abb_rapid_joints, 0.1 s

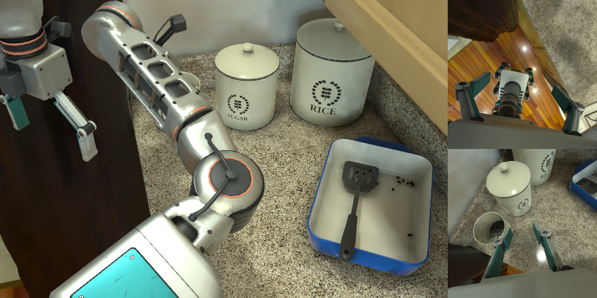R joints 102 15 -74 85 100 -127 -59, 720 -105 174, 60 -15 -78, -26 -97 -1, 54. L joints 134 7 -90 90 -90 115 -133, 418 -31 233, 0 0 -100, 0 -100 0, 144. Torso joints 230. Camera 39 -581 766, 64 37 -67, 50 -86 0
T_ROB_R: MoveAbsJ [102.1,15.3,-73.7,85.1,99.7,-126.7,-59.3], vmax, fine, tool0;
T_ROB_R: g_MoveTo 53.7;
T_ROB_L: MoveAbsJ [134.4,6.7,-90.3,90.0,-90.2,114.9,-133.4], vmax, fine, tool0;
T_ROB_L: g_MoveTo 144.0;
Set_torso [229.7];

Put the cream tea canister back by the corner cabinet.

T_ROB_R: MoveAbsJ [102.5,15.7,-74.1,85.6,101.2,-127.5,-58.4], vmax, fine, tool0;
T_ROB_L: MoveAbsJ [134.5,6.7,-90.4,89.9,-90.2,114.9,-133.5], vmax, fine, tool0;
